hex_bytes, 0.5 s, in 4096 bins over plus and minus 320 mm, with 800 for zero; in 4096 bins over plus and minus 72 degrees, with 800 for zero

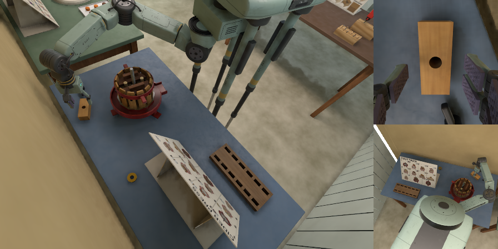R -413 767 529, 0 100 0, -99 0 -16, 66. Base. Camera 840, 10 86 50, 99 -12 0

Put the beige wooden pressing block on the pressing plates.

8148088F7800800800736800800800
